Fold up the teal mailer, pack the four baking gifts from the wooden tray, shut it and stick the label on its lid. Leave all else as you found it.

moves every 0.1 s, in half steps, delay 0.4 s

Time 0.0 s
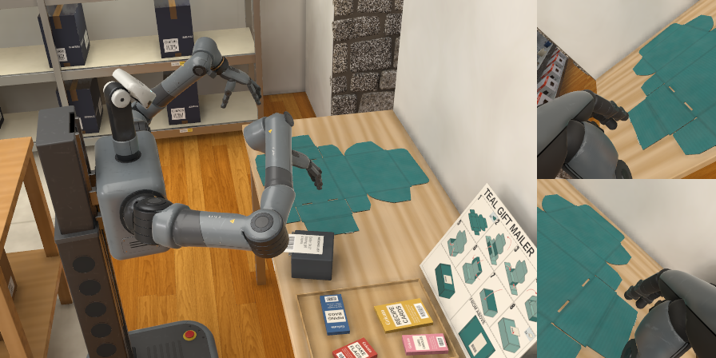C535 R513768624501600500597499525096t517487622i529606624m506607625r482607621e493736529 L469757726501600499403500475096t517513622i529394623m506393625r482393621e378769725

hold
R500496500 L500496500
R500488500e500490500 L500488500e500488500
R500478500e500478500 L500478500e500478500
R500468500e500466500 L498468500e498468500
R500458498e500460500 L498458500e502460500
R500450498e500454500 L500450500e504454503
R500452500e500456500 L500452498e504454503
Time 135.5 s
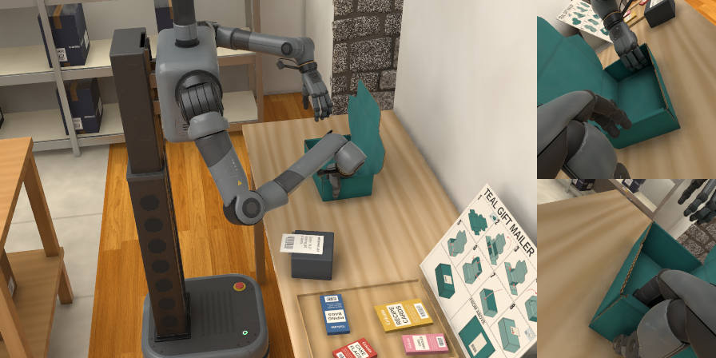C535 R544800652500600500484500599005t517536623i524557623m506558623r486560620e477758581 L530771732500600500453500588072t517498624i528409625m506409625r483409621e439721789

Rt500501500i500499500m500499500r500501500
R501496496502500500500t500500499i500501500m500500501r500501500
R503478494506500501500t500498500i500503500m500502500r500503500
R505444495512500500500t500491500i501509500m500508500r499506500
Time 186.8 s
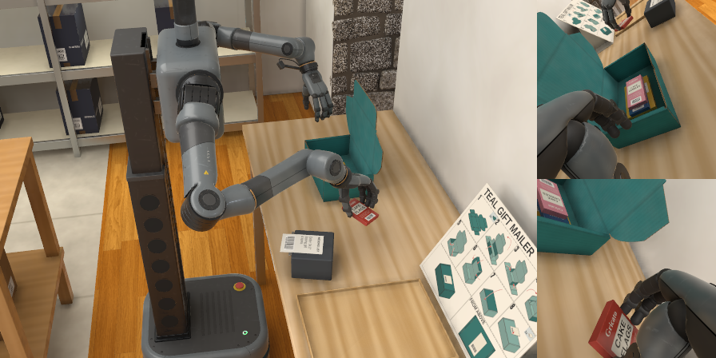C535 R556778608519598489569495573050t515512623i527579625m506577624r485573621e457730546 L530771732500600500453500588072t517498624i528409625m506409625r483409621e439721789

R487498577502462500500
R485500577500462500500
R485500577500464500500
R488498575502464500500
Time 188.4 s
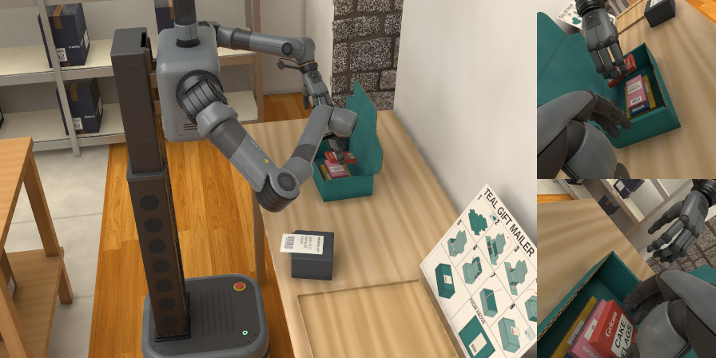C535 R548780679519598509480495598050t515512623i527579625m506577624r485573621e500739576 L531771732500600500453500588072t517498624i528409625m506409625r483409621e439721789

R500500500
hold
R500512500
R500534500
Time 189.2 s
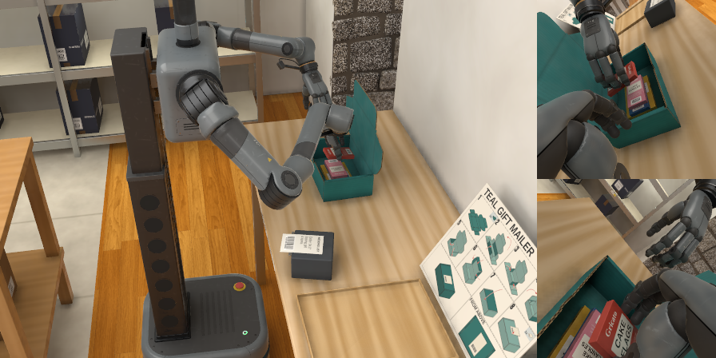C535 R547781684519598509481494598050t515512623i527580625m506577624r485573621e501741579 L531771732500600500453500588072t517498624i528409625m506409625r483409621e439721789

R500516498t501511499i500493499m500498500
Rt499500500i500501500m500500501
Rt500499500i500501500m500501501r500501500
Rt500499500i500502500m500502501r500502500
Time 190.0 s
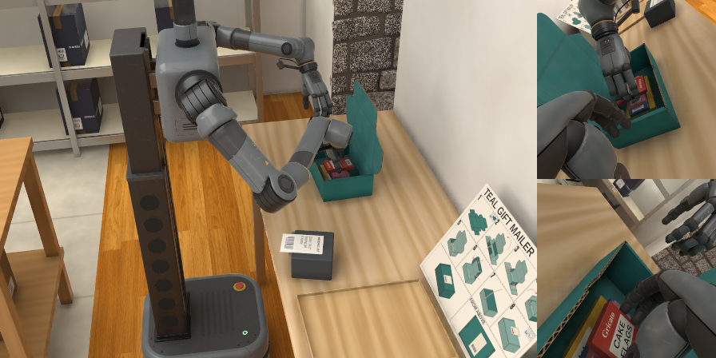C535 R547792684520597511480493598053t515509623i527580625m506577623r485573621e498744581 L530771732500600500453500588072t517498624i528409625m506409625r483409621e439721789

Rt503490500m500509500
Rt504491500m500502500
Rt504491500m500498500
Rt504492500
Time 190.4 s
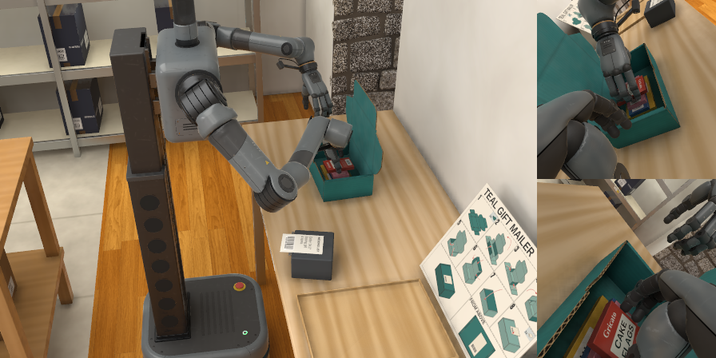C535 R547793684520597509480495598059t514509623i527585625m506584624r485579621e499744581 L530771732500600500453500588072t517498624i528409625m506409625r483409621e439721789

R501512494t504493500
Rt504494500
hold
Rt504497500
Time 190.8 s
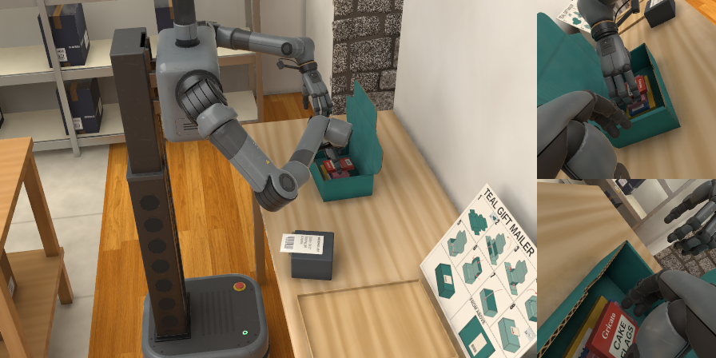C535 R547793685520598509480495598070t515504623i527589625m506591624r484590621e499744581 L530771733500600500453500588072t517498624i528409625m506409625r483409621e439721789

hold
R501504494t504500500 L504500501498498500500t500499500r500502500
R501494494 L507500505494496497500t500494500i500503500m500502500
R501484496501504504500t501505500i500498500m500498500r500498500 L512498510491492492500t500496500i500504500m500505500r500505500
R498478500501510504500t498506501i500497500 L516496513488490490500t500501500i500500499m500501500
R498482502501514506500t498512501i500493500m500496500r500496500 L515496515484488487500t500496500i500502500m500502500r501506500
R498490502500516508500t499505500i500497500 L517496518482486486500t500499500i500502500m500502500r500502500
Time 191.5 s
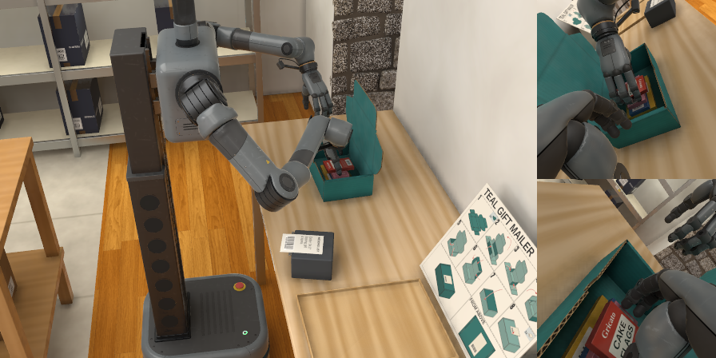C535 R547793684520598508480496598074t517499623i527589625m506590624r484590621e499744581 L531771733500600500453500588072t517498624i528409625m506409625r483409621e439721789

R500496502498516508500i500496500m500495500r500495500 L519496518484486487500t500496500i499506500m500505500r500505500
R500498500498516508500t499502499i500498500 L521496516484488487500t500496500i499505500m500505500r500505500
R500500500498516508500t499503500i500496500m500495500r500495500 L522496514484488487500t500491500i499505500m500505500
R498498500498518508500t500504500m500496500 L522496514484488487500t500496500i499505500m500505500r500505500
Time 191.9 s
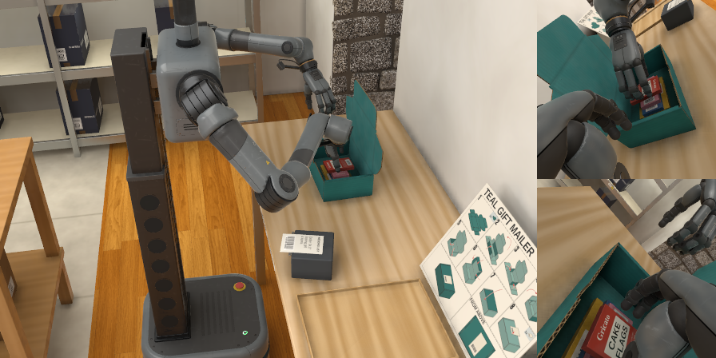C535 R547789684517598508487495599064t517506624i527586625m506588624r484587621e499744580 L534770735508599491447512584066t517494624i527412624m506412625r484415621e435723788

R498498500498518508500t500505500i500495500m500495500r500495500 L519494516484486489500t500493500i500505500m500505500r500505500
R498498500498516508500m500496500 L519494516482486488500t500497500i500505500m500505500r500505500
R500498500497516507500t500504500i500495500m500495500r500495500 L520494514484488487500t500496500i500505500m500505500r500505500
R500498500497518507500t500504500 L520494514488490488500t500496500i500505500m500505500r500505500
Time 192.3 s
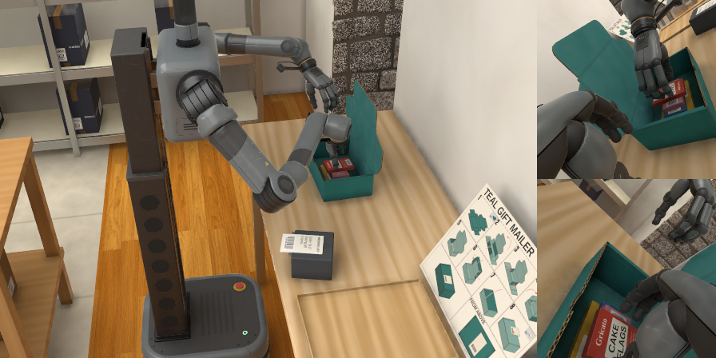C535 R547789684512599505499495600055t517510624i527582625m506583624r484582621e498745581 L539769738519596480441527576054t517488624i527418625m506418625r484420621e431727786

R500498500499518506500t500504500i500495500m500495500r500495500 L512498510491492492500t500496500i500505500m500505500
R498500500499516506500t500504500 L506498503494496497500t500496500m500504500
R498500500498514508500t500504500i500496500m500496500r500496500 L502498500t500497499m500501500
R500500500499512506500t500504500 Lt500492498i500504499m500502499
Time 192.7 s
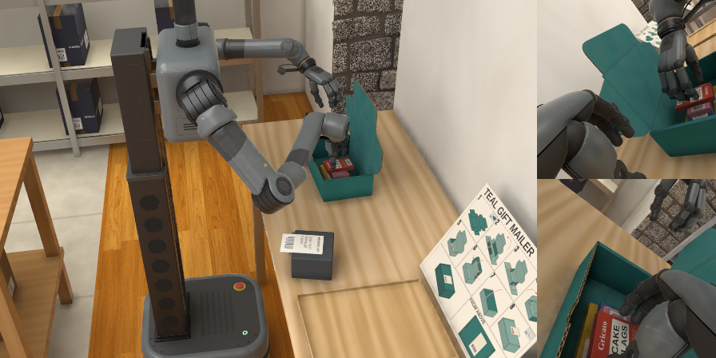C535 R546789684506600502513497599045t517515624i526577625m506577624r485577621e497747582 L544767741530591470437542565042t517483624i526424625m506424625r485426621e428733782

R500500500499508504500m500499500 Lt500499500i500501500m500501500
Rt500508498i500495499m500498499 Lt500496500i500502500m500502500
Rt500501500i500499500m500499500 Lt500502501i500499501m500500501
Ri500501500
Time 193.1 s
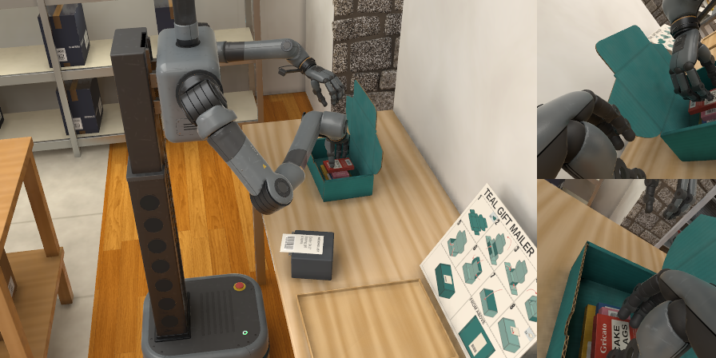C535 R546788684501600500525499597035t517520624i526571625m506572624r485572621e495748583 L546766742534588468436547561033t517478624i526429625m506429625r485430621e427735781

Rm500501501 Lm500499500
R502500500 L502500500
R506500501 L504500501t500501500 B498500500
R510500502 L508500502 B495500500
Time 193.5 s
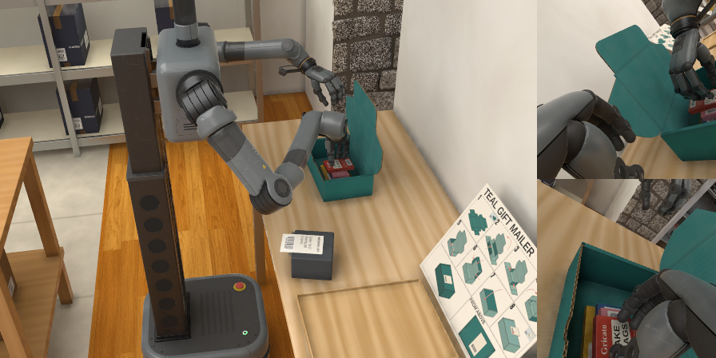C535 R546788684500600500528500596028t517524623i526569624m506569624r485570621e495749584 L546767742534588468436547561029t517475624i526430625m506430625r485430621e427735781

R512498502 L512500500 B493500500
R514498503 L516498501 B492500500
R520500502 L520498502 B490500500
R526500503 L526500505 B487500500
R528500503 L527500505 B486500500
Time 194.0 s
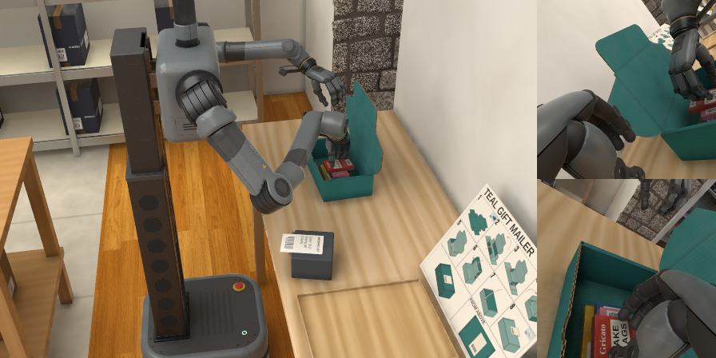C535 R546788684500600500528500596030t517523624i526570624m506570625r485570621e495749584 L546767743534588468436547561030t517476624i526430625m506430625r485430621e427735781

R526498503 L526498503 B486500500
R528498503 L528498503 B485500499
R532500504 L532500504 B484500499
R532500504 L530500504 B484500500
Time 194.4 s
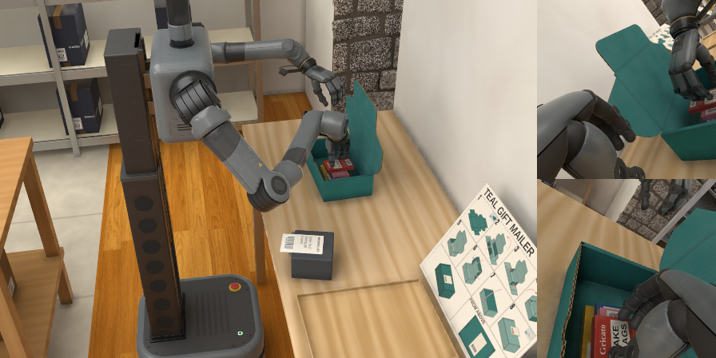C535 R546788684499600500528500596030t517523624i526570624m506570625r485570621e493748586 L546767743534588468436547561030t517477624i526430625m506430625r485430621e428736780

R530500504 L530500504 B485500500
R528500503 L527500505 B486500500
R528500503 L526500505500498500500 B486500500
R524500503 L524500503 B488500500
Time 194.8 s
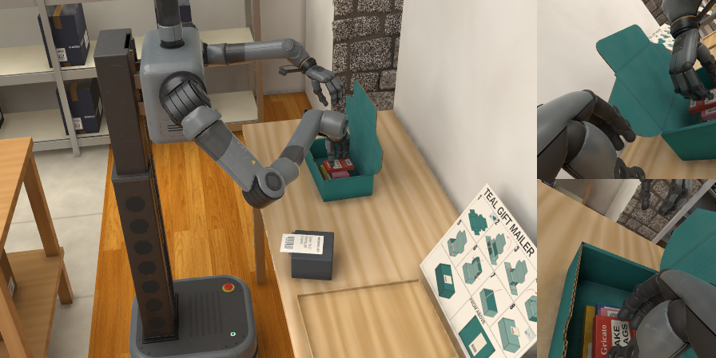C535 R546788684499600500528500596030t517523624i526570624m506570625r485570621e490746588 L546767742533588467437547562030t517477624i526430625m506430625r485430621e428737779

R520500502 L520500502 B489500500
R516500501 L518498501 B491500500
R512500500 L514500503 B493500500
R510500502 B496500500
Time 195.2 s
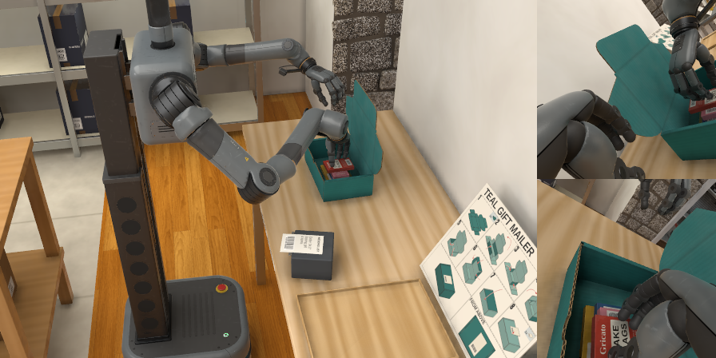C535 R546788684499600500528500596030t517523624i526570624m506570625r485570621e486744590 L546767743534588468436547561030t517477624i526430625m506430625r485430621e427737777

L504500501
R502500500
hold
hold
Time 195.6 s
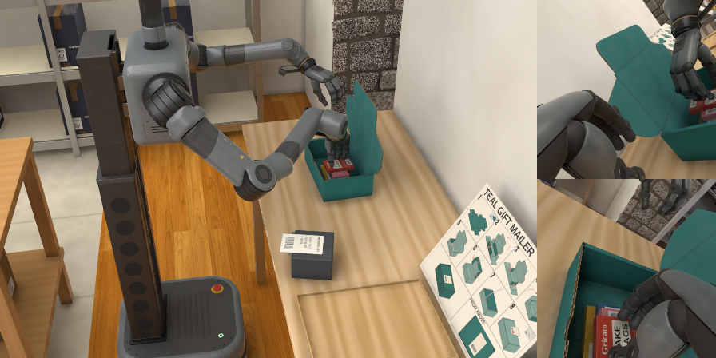C535 R546788684500600500528500596030t517523624i526570624m506570625r485570621e484743591 L546767742534588468436547561030t517477624i526430625m506430625r485430621e427738776

hold
hold
R500498500 L500498500
Re502510498 Le501508504
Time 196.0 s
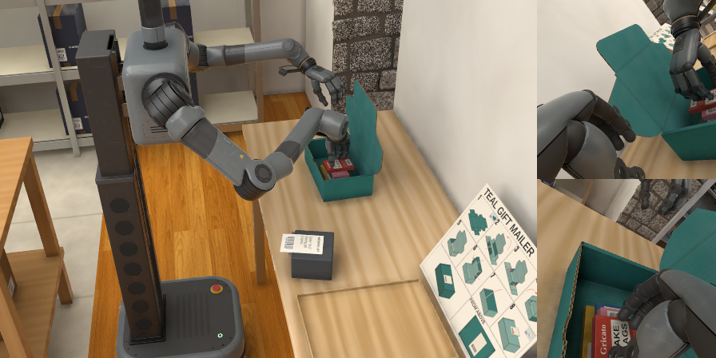C535 R546788684499600500528500596030t517523624i526570624m506570625r485570621e484743592 L546767742534588468436547561030t517477624i526430625m506430625r485430621e427738776

Re505518497 Le501516506
Re507524495 Le500522508
Re509524496 Le502522509
Re509526496 L500498498e502524509
Re509528498 Le502524509
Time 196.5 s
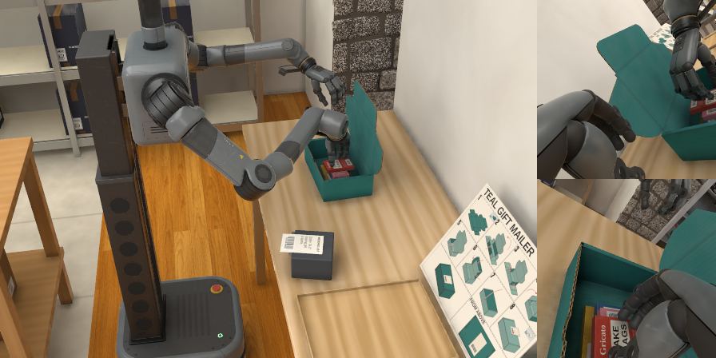C535 R546788684500600500528500596030t517523624i526570624m506570625r485570621e484743592 L546766742534588468436547561030t517477624i526430625m506430625r485430621e427738776

Re509526498 Le503524507
Re509524498 Le503524507
R500500500e506520499 Le503518505
Re504516499 L500500500e503514505
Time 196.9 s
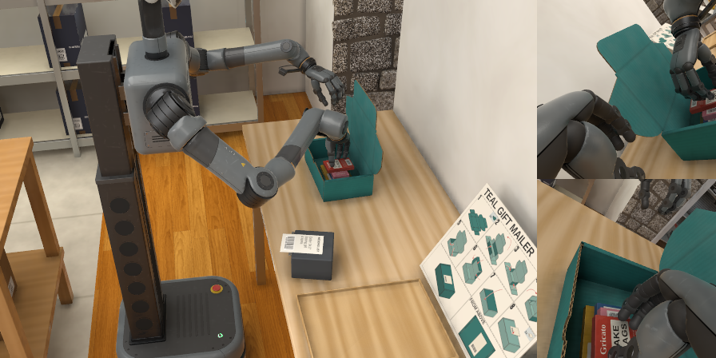C535 R546788684500600500529500596030t517523624i526570624m506570625r485570621e486749591 L546767742534588468436547561030t517477624i526430625m506430625r485430621e428743778

L500502500e502510502
hold
hold
hold
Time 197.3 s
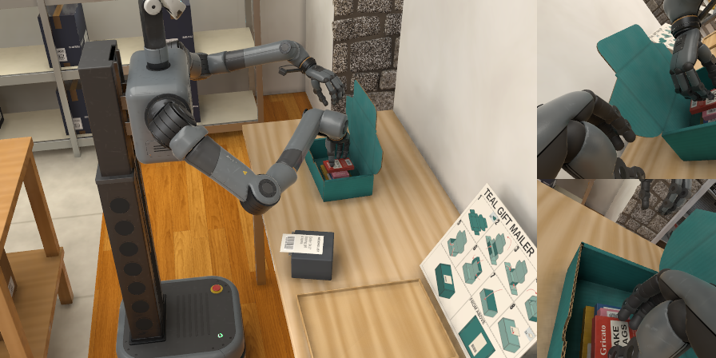C535 R546788684500600500528500596030t517523624i526570624m506570625r485570621e487754590 L546766742534589468436547561030t517477624i526430625m506430625r485430621e428748779

L500500500
hold
R500502500 L504500501
R499508506 L522500504
R496516511 L545500509
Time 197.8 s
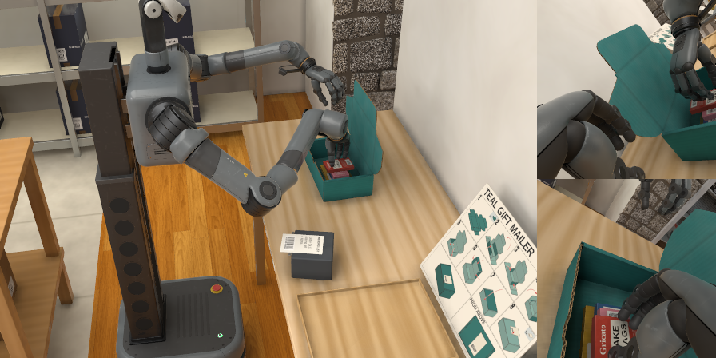C535 R546788684500600500529500596030t517523624i526570624m506570625r485570621e488755590 L546767742534588468436547561030t517477624i526430625m506430625r485430621e428749780

R498520512 L570500509
R499522506 L579498503
R500520502t500501500 L557498478
Rt500502500 L527500456
Rt500503500 L489500459
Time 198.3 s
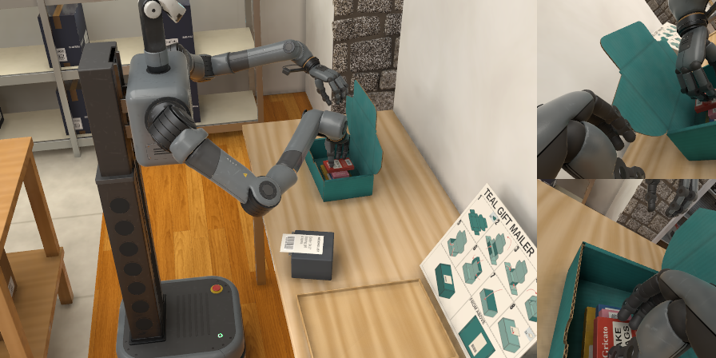C535 R545790685500600500528500596030t517523624i526570624m506570625r485570621e488756591 L551767743534588468436547561030t517477624i526430625m506430625r485430621e433749779

L461496472
L445498479500496500500
Rt500504500 L441502477500492500500
L447506469502482502500
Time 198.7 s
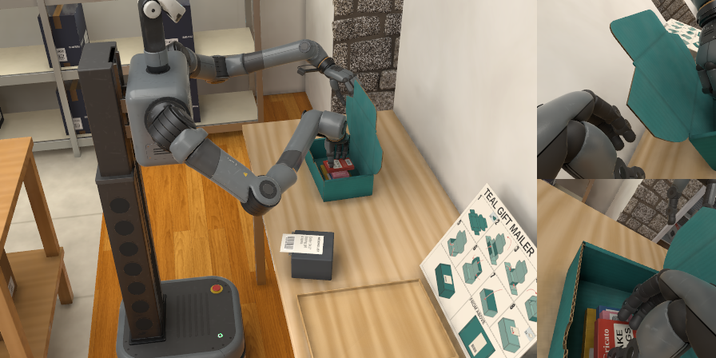C535 R546790686500600500529500596032t517522624i526570624m506570625r485570621e488756592 L562766739533589468436546561030t517477624i526430625m506430625r485430621e445749774

L457506461502474502500
Rt501505500 L465506450502468502500i500499499
L476504444501464504500
Rt501506500 L491502443501464504500
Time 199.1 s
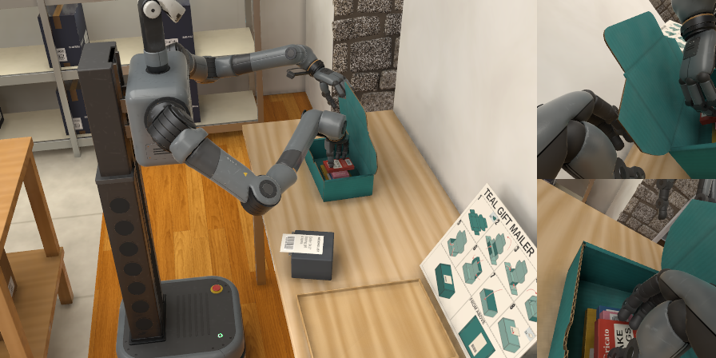C535 R546790686500600499529501596032t516522624i526570624m506570625r485570621e488756592 L551765734535589469434547559031t517477624i526430625m506430625r485430621e434750778

L503500443503462505500i500498500
L514498446503462505500i500498501
Rt501506499 L526496448502462502500i500498501
L538498452502462502500
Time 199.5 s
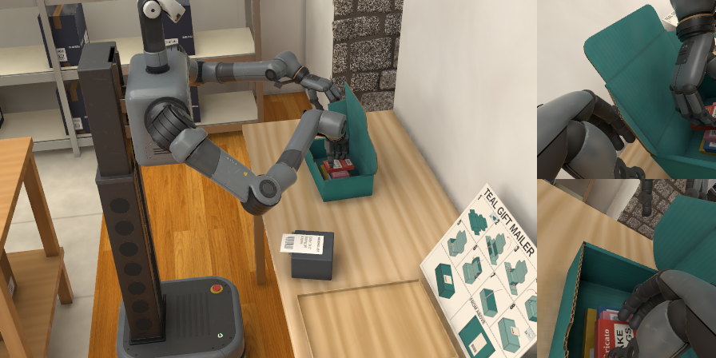C535 R545790686500600499528501596032t516522624i526570624m506570625r485570621e488756592 L543766725539590479421544542030t517477624i526431624m506430625r485430621e425754777

L545498456503462505500
Rm500499499 L550500463503462507500
L553502469501462504500
Rt502506499 L551506479501468504500
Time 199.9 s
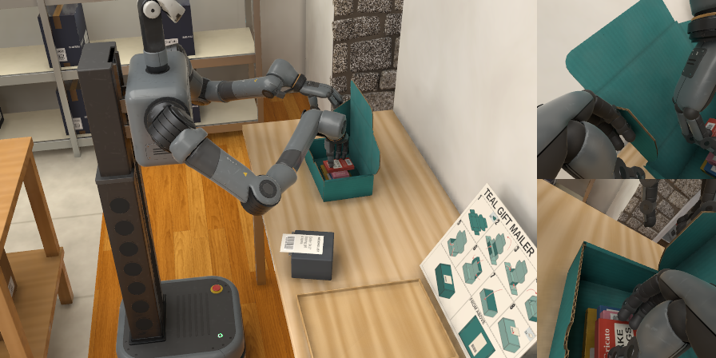C535 R545790686500600499528501596031t516523624i526570624m506570625r485570621e488756592 L544764714541591491411542519031t517477624i526430625m506430625r485430621e431767764

L547508487501474504500i500498500
L534508492502484502500
Rm500500501 L519506497
Rm500501501
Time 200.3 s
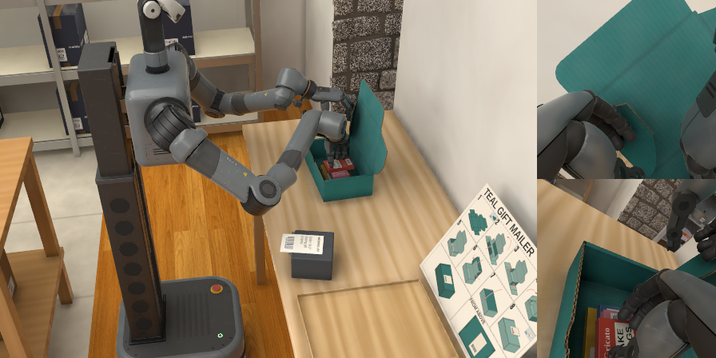C535 R545790686500600499529501596030t517523624i526570624m506570624r485570621e488756592 L554763707539592502408539493031t517477624i526430625m506430625r485430621e447771750

Rt501505500
hold
R500520502t501504500 Li500500501
Rm500501501 Li500500501
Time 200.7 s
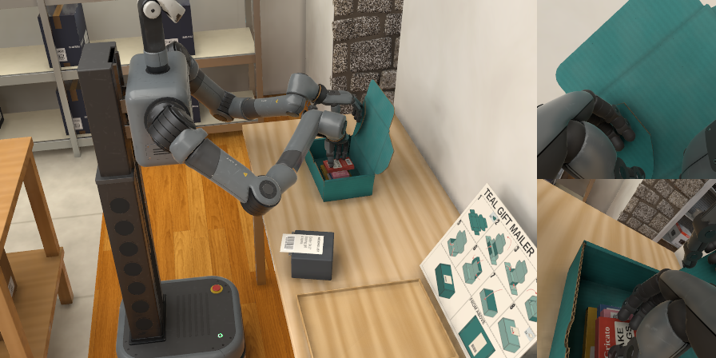C535 R545790686500600499529501596029t517524623i526570624m506569624r485570621e488756592 L560764705537593508409538481031t517477624i526429625m506430624r485430621e454770744

Li500501500
Lm500498500
hold
Lm500498501
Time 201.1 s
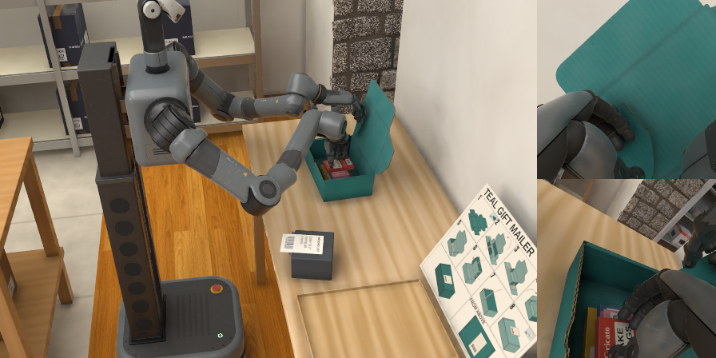C535 R545790686500600499529501596029t517524624i526570624m506569624r485570621e488756592 L560764705537593508409538482031t517477624i526429625m506430624r485430621e454770744

Rm500502500
L504502503
L491502504500508502500m500498501
L476502508499516504500
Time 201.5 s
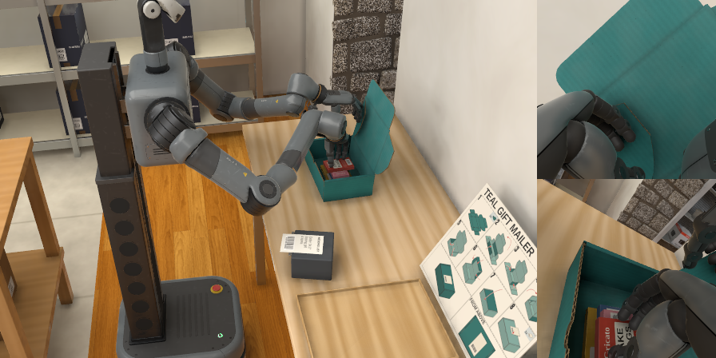C535 R545790686500600499529501596029t517524624i526570624m506569625r485570621e488756592 L560764705537593508409538482030t517477624i526430625m506431624r485430621e454770744

L459504512499526504500m500498500
R500516502 L447504520499534506500m500498500
R498500500t501503499 L441502529499538506500m500500499
R497480493 L440500539499538504500m500501500
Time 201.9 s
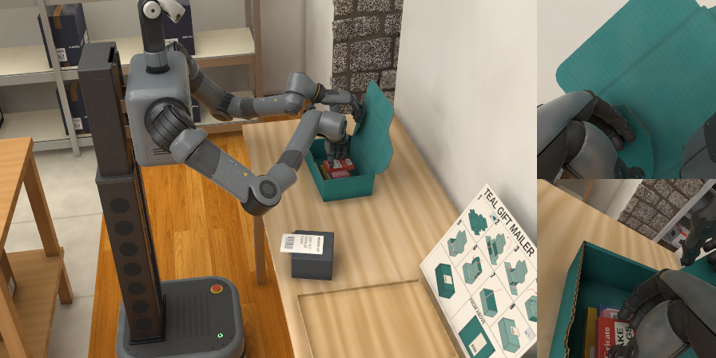C535 R545790686500600499529501596030t517524624i526570624m506571625r485570621e488756592 L558764705537593506408537485030t517477624i526430625m506430625r485430621e453770745

R501456472509502498500 L432502546501536506500
R505442444513504494500t499498500m500499500 L423504542502534509500m500501500
R510446418518504493500t499497501 L417508527504530511500
R515456401520504494500t499497501 L425514508506528513500
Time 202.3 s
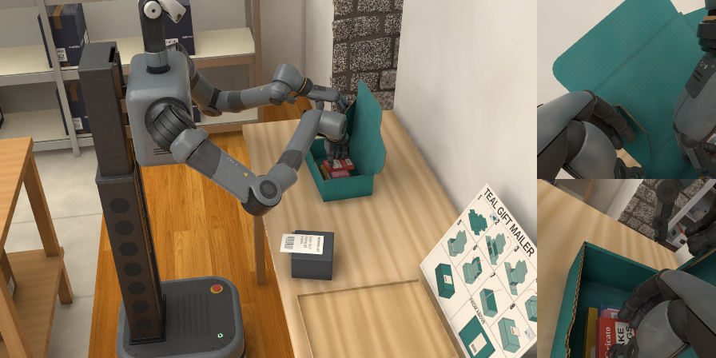C535 R545790686499600499528501596028t518526623i526570624m506571625r485570621e488756592 L546764710535594497407535508031t517477624i526430625m506428625r485430621e441771755

R522468394522506492500 L459522472507526516500
R526476397520506492500 L494530436509526518500
R530484396520506494500 L520534414509526518500
R532488398522504494500 L533536411507524518500
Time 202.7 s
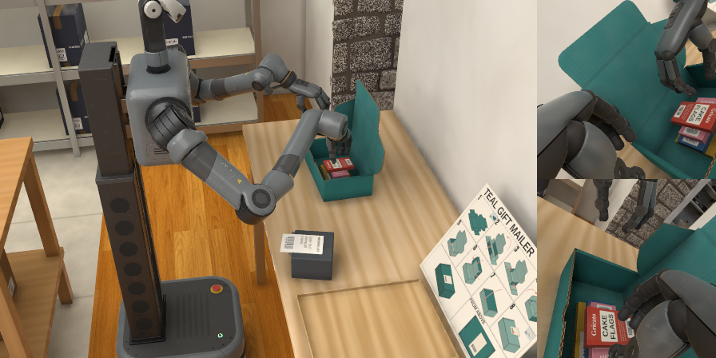C535 R547778673504599510531490595029t517525623i526570624m506570625r485570621e485755581 L529766717528596492410529531031t517477624i526430625m506429625r485430621e425766767

R535488401522504494500 L548538418507524516500
R540486408520506494500 L559542426507524516500
R557486425518506493500 L564542433508524514500
R567486446518506493500 L560538442506520511500
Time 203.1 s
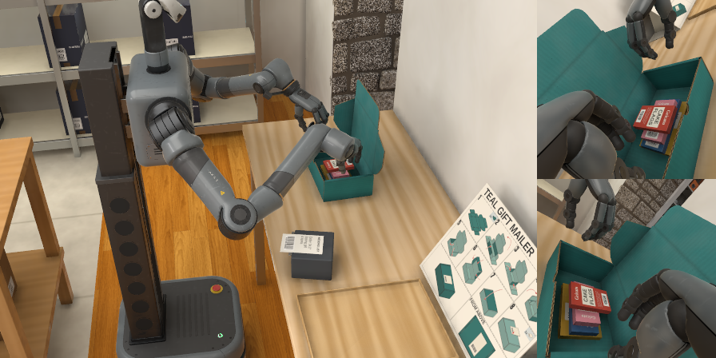C535 R553773651510596525534473590030t517524624i526570624m506570625r485570621e474755566 L529772703515599494415516550031t517477624i526430625m506429625r485430621e431763768

R555490470513504494500 L542526463503514507500
R531494486507502497500 L519514483499506504500
R511494496
L498498500500500498500
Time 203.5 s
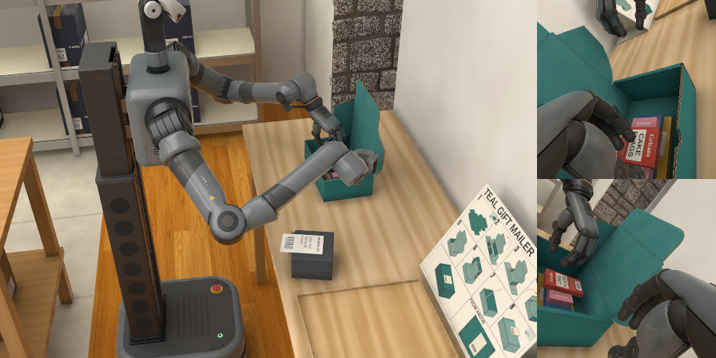C535 R563770633517591539535458584030t517524624i526570624m506570625r485570621e468755561 L540781687503600499424503566031t517477624i526430625m506429625r485430621e452761759

hold
L502500500500500500500
hold
hold
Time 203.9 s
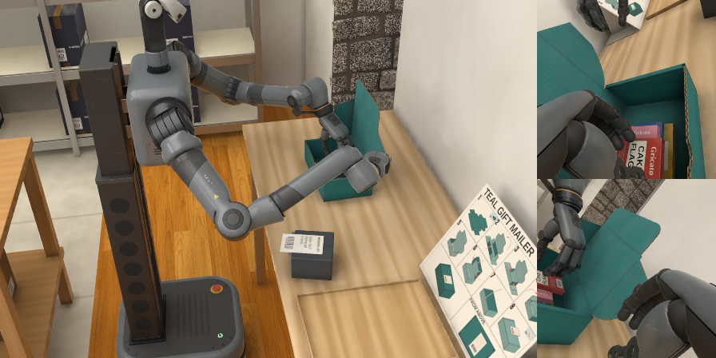C535 R569768630519588543535453581030t517524624i526570624m506570625r485570621e471755564 L544784683500600500427500569031t517477624i526430625m506429625r485430621e459760754

R522500504 L499512504
R547500509 L498526508
R572500518 L500534508
R581500526 L501532506
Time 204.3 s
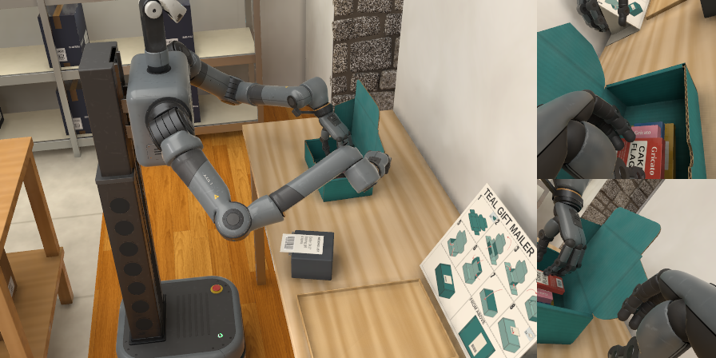C535 R570768630519588543535453581030t517524624i526570624m506570625r485570621e471755564 L544784683500600500428500569031t517477624i526430625m506429625r485430621e459760754

R553498541 L500522502
R515498552
R481498537
R458496516 Li500499500
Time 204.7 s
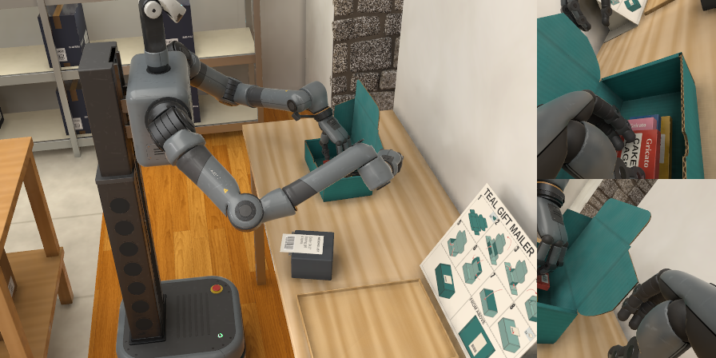C535 R581768633518588543535453581030t517524624i526570624m506570625r485570621e479753570 L545789685500600500427500569030t517477624i526431625m506430625r485430621e458761755

R441496499500502500500 Li500498500
R436498496500504500500
R436502502500514500500
R439504513500522502500
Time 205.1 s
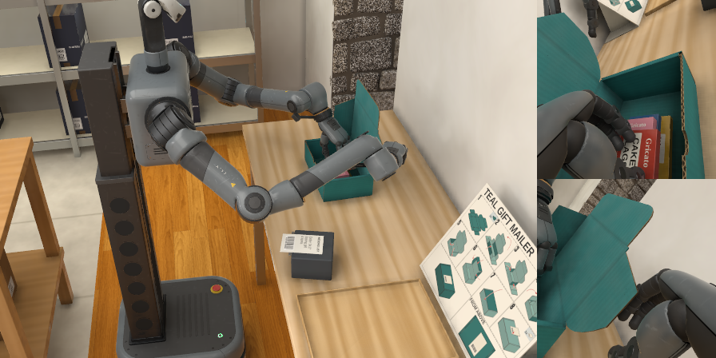C535 R582768641518588543535453581030t517524624i526570624m506570625r485570621e484751576 L545789685501600499428501569030t517477623i526431625m506430625r485430621e457761754

R444504526497530504500 Li500498501
R452500538497534504500
R461498545497536504500i500501501
R472496552497536504500 Li500497501
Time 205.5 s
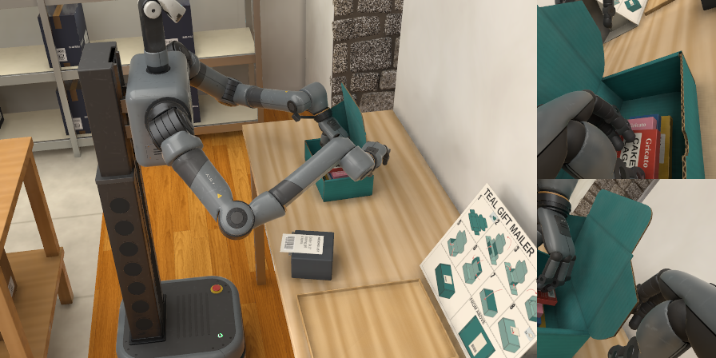C535 R568767641522589541541454578030t517524624i526570624m506570625r485570621e473757567 L545789684501600500428501569030t517477623i526431624m506430624r485430621e457761754

R486494554498536502500i500502501
R497492557498538502500i500502500
R509494559497538504500 Li500496501
R519496559497538504500
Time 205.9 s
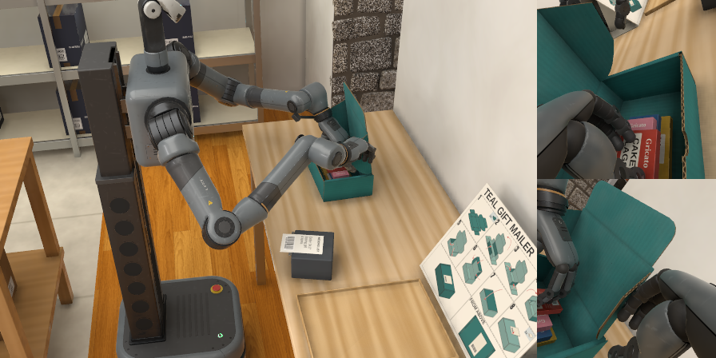C535 R559768647529590532562457566030t517524624i526569625m506570625r485570621e463763565 L545789684501600500428501569030t517477624i526431624m506430625r485430621e457761754

R528498554497538504500
R533500551497538504500
R538504546497534504500i500502500
R540508538497530504500
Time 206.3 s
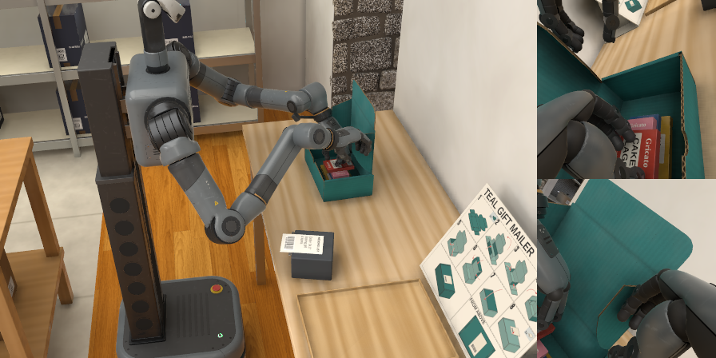C535 R559766659535591521578459546030t517524624i526569625m506570625r485570621e464772579 L545789684501600499427501569030t517476624i526431625m506430625r485430621e457761754

R532508524497520504500
R522506514498510502500 Li500496501
Ri500499500
Lt500501501
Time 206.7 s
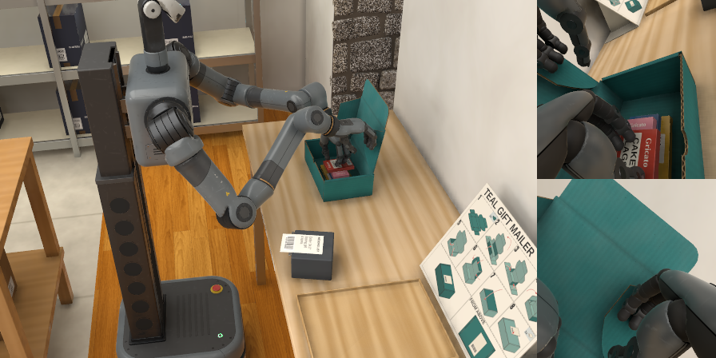C535 R565765668537592511589461524030t517524624i526570625m506569625r485570621e470773596 L544789685501600499427501569030t517476623i526430625m506430625r485430621e457761754

hold
Rm500503501 Lt500502501
Lt500502500
Lt500503500i500496500
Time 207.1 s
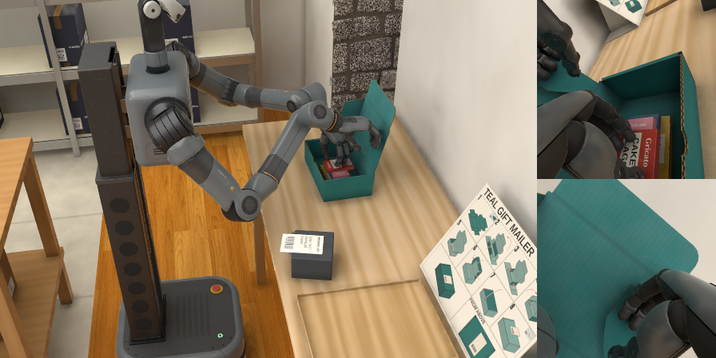C535 R568766670537592507591462518029t517524624i526570625m506569624r485570621e474772603 L544789685501600499427501569030t517476624i526430625m506430625r485430621e457761755

Rm500503500
Lt500503500
hold
Rm500504501
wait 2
R493502493500492502500
